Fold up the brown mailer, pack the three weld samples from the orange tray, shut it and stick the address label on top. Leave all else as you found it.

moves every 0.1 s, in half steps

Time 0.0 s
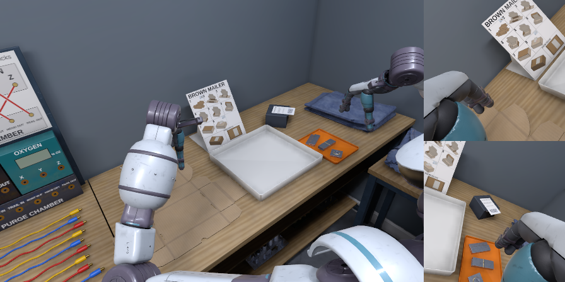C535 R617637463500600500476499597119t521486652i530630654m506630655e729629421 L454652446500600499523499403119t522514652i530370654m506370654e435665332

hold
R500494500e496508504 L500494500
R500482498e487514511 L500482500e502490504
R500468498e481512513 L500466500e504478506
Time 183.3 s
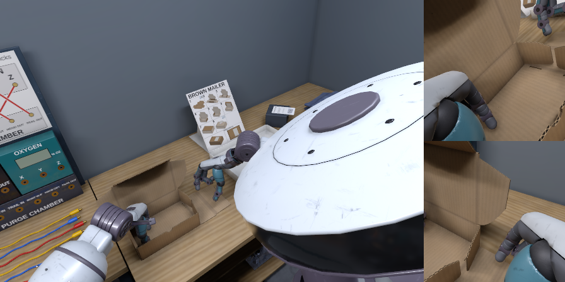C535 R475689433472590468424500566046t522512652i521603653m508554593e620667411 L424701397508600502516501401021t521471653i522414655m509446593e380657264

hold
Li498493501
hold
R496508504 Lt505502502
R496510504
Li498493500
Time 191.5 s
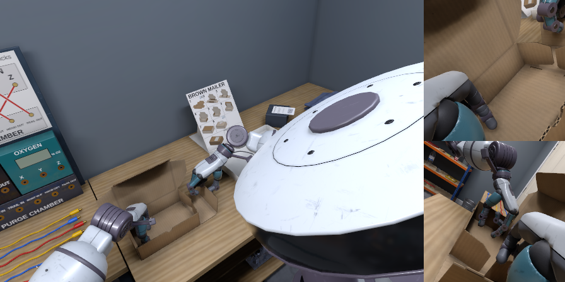C535 R471689432471594484418466454024t523527636i525587635m508554593e608670415 L424701397508600502516501401021t521471653i522414655m509446593e380657264

hold
Rt501501498
hold
Rt501502499
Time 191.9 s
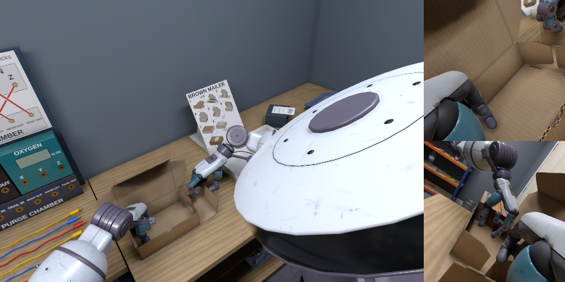C535 R471689432471594484418466454023t524527634i525587635m508554593e608670415 L424701397508600501516500401021t521471653i522413655m509446593e380657264

Rt501502499
Rt500502499 Lt504493500i500504500
Rt500500503i499503505
Rt502490513i497514515 Li500505500
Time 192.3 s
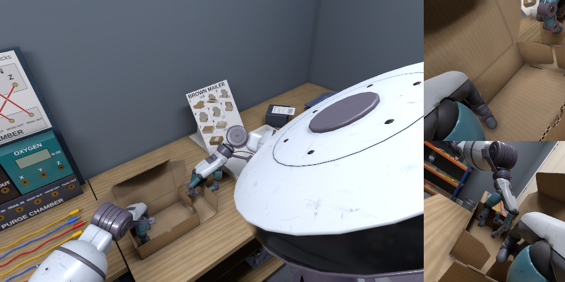C535 R471689432471594484418466454024t524527635i524590639m508554593e608670415 L424701397508600502516500401021t521470653i522414655m509446593e380657264

Rt499476519i496530518
Rt496469515i498533511 Lt504493500
Rt496471506i500525502
Rt499483500
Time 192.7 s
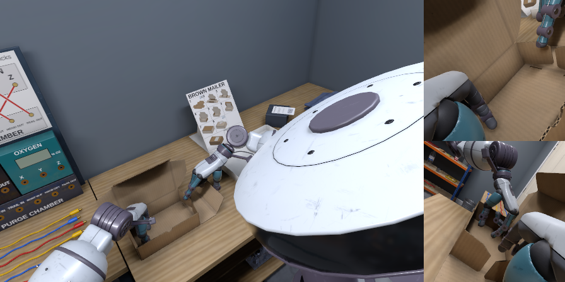C535 R471689432471594484418466454074t521495653i521626654m508554593e608670415 L424701397508600502516500401020t521470654i522414655m509446593e380657264

Lt504493499i500505499
Rt500496499
hold
R496502506 Lt504492499i500505499
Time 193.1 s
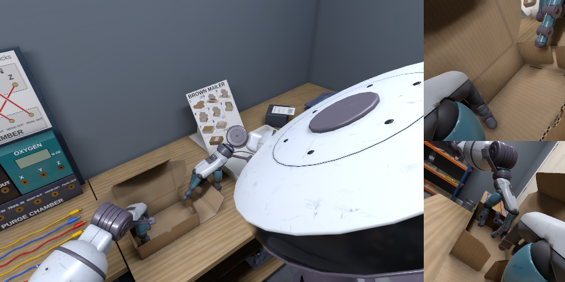C535 R471689432471594484418466454086t521486652i522629653m508554593e608670415 L424701397508600502516500401021t521471653i522414655m509446593e380657264

R507480512496494504500
R521460519494490508500
R521484519493492512500
R511524513491496515500
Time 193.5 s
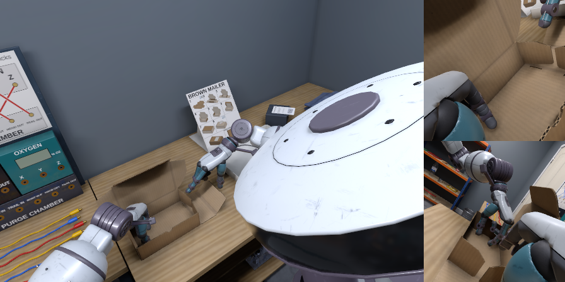C535 R475683434466592480422460451085t521486652i522629653m508554593e609669414 L424701397508600501516500401021t521470653i522413655m509446593e380657264

R492546498491498513500 Li500506499
R473540490492500508500
R459530480494500504500
R457520478
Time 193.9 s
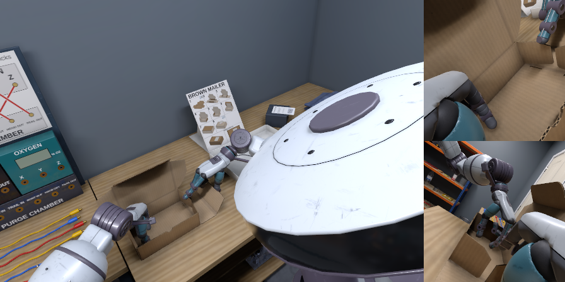C535 R470690430460588474426452453086t521485652i522629653m508554593e607676411 L424701397508600501516500401021t521470653i522413655m509446593e380657264

R457514476t501501500e476508501
R457510478
R459504480 Lt504491499i500507499
R461502480
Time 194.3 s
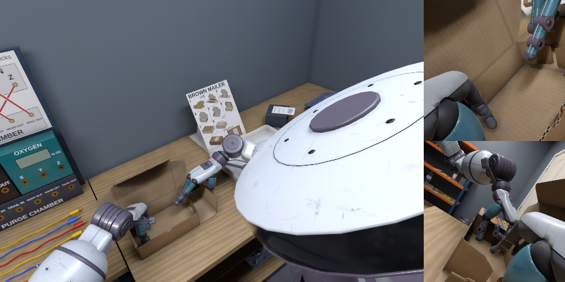C535 R462691425460588475425453453091t521480650i522629653m508554593e602677411 L424701397508600501516500401021t521470653i522413655m509446593e380657264

R465492486t500504502
R469480488t500509503
R469474486t500514505
R467472484t500519507
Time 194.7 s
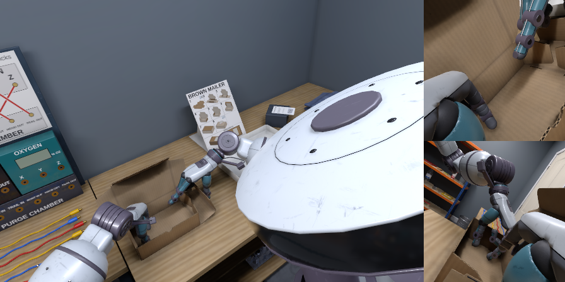C535 R459685423461589476425454453100t522472646i522629653m508554593e599676413 L424701397508600501516500401021t521471653i522414655m509446593e380657264

R463474482t500522508
R461476482t500528510 Lt504490499
R457484478t500532511
R453492477t500534511e474508501 L500552498500500498500
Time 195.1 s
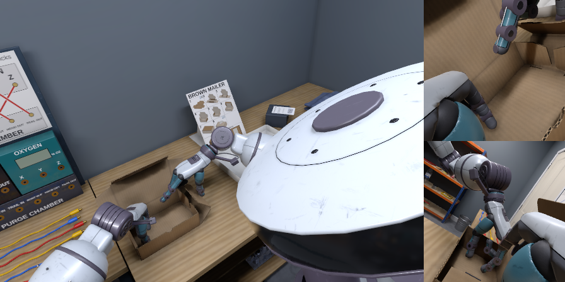C535 R454678419463590477424456453098t521473646i522629653m508554593e594674415 L424701397508600501516500401020t521470653i522414655m509446593e380657264

R455502479t500536511
R459514480t500537510
R467526488493498510500t500532508
Rt501517503 Li501508499
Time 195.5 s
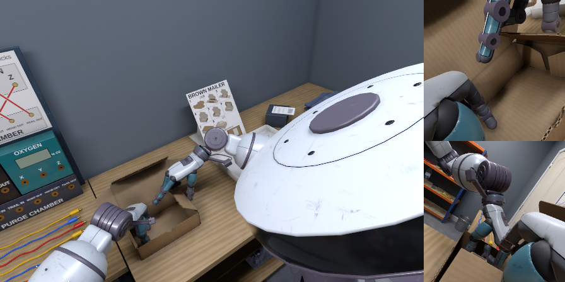C535 R449677416463590477424456452078t522493654i522629653m508554593e590673417 L424701397509600501516500401020t521470653i522414655m509446593e380657264

Rt500518503
Rt500516503
Rt500510502i500499500
R494518504t500501500i500496501
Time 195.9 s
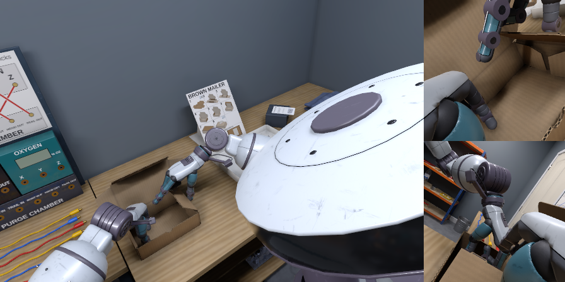C535 R449677416462589477424455452079t522492654i522629653m508554593e590674416 L424701397508600501516500401020t521470653i522414655m509446593e380657264

R507520512t500499500i500493502
R523524523t500498499i500491501
R538522534i500489501 Li500507499
R546522537i500489500 Li500506499
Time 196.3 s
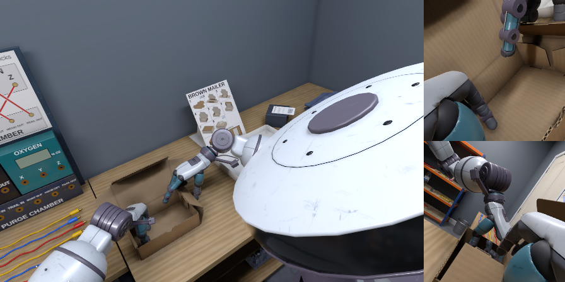C535 R455680420460588475426453453074t522490653i522616655m508554593e595675414 L424701397509600501516500401019t521470653i522415655m509446593e380657264

R546518537500500498500t500499500i500490500
R544504538503500490500i500490500
R540484538507500484500i500490500 Lt503491499
R534462532511500479500i500489500e516442533
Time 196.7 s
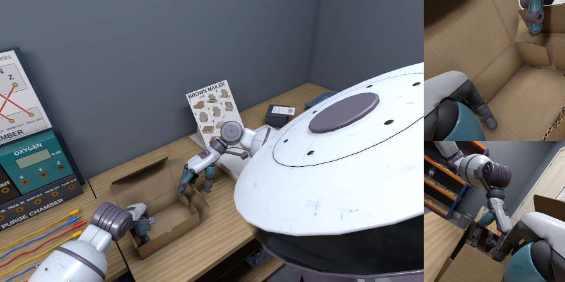C535 R465678427466592479422460451069t521489653i522603655m508554593e601671416 L424701397509600501516500401019t521470653i523415655m509446593e380657264

R528448526513498477500i500489500e506436538
R528438526513498479500t500511502i500494500m500500499e502436536 Li500505500
R532444528511500481500t500502501i499500500m500500501
R534462530507500486500t500503500i500499500m500500501 Li500504500
